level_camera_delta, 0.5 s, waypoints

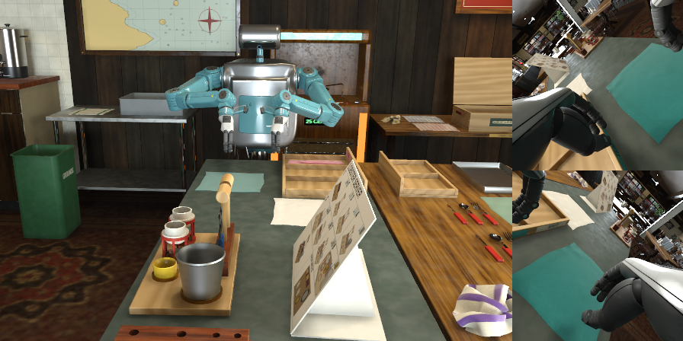R -111 483 1954, 0 100 0, -1 0 -100, 26, tips 15 26 125, 21 68 125, 4 67 125. L 86 484 1941, 0 100 0, 11 0 99, 10, tips 15 -34 125, 21 -59 125, 4 -60 125. Base. Camera 601, 0 28 96, 100 -1 0

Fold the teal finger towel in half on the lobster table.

R501500501500500500499t500501499i500500500m500500500 L500500501500500500499t501500500i500500500m500499501 B543417500
